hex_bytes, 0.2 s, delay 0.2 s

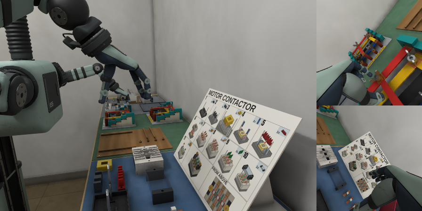R -81 91 479, -1 100 0, 89 0 46, 81, tips 13 -10 103, 18 89 104, 3 90 105, -11 90 102. L -223 302 1301, 0 100 1, -98 0 -20, 29, tips 13 -9 104, 14 -65 106, 5 -37 63, -8 -34 55. Base. Camera 394, -1 23 97, 100 4 0

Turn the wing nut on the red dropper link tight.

7F27F48028008008000008008008008008008008008008008008008008518E77F18008008009CF8008008008097F1806800800800800800800800800800
